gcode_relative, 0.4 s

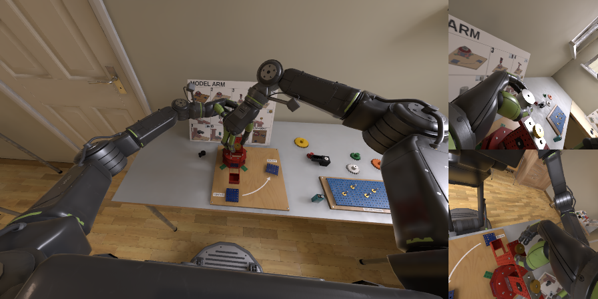R 434 -9 1019, -3 3 -100, -64 77 4, 30, tips 15 24 124, 24 69 125, 6 69 125, -10 40 66, -21 39 60. L 595 -6 1019, -33 -91 -24, -94 34 0, 32, tips 15 -22 125, 24 -69 125, 6 -69 126, -10 -43 56, -22 -42 51. Base. Head 5 50. Camera 101 7 1395, 63 5 -77, 8 -100 0

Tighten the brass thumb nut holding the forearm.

T1 G91 G1 X-0.7 Y1.0 Z-2.5 A0.5 B-1.6 C48.5 S29.9
T2 G91 G1 X-0.1 Y0.8 Z0.1 A0.0 B0.0 C0.0 S17.3
